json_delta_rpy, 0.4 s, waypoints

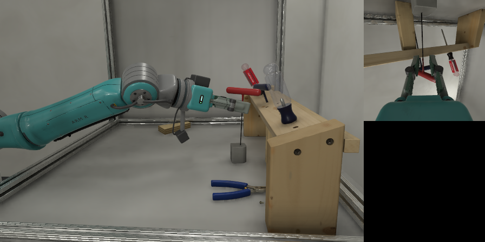R 1128 96 135, 88 39 -26, -40 91 2, 24. Camera 1086 -569 243, -13 97 -21, 99 13 -4

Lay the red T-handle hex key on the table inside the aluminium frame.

{"arm": {"position": {"x": 0.0, "y": -0.2, "z": 0.0}, "grip": 0.02}}
